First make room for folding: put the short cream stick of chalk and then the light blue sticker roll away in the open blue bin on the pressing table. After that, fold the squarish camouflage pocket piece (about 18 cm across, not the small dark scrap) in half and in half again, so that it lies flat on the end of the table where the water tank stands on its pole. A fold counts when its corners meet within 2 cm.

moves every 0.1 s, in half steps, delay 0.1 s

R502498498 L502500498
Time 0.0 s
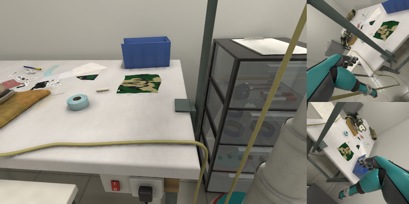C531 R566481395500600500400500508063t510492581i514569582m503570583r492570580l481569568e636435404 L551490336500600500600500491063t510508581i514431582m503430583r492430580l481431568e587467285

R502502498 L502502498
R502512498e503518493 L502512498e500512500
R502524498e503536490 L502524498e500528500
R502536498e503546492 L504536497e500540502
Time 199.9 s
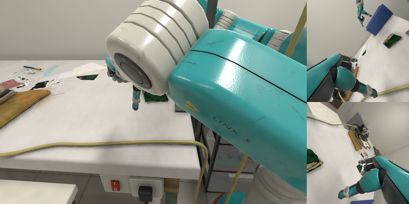C531 R496522398483599496405483474046t510493581i510569582m504528549r494527543l486526539e564516415 L484528312477590536531542415047t510508581i510431582m504471549r494473544l486474539e540523261

done
